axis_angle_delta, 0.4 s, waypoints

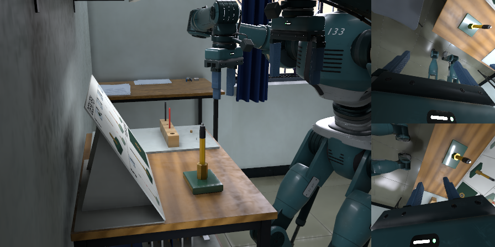R 439 -18 227, 0 0 -100, 94 35 0, 50. L 424 227 308, 0 0 -100, 0 -100 0, 110. Base. Camera 1021 863 439, -45 -85 -27, -88 47 -1

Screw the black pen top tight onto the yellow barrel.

done
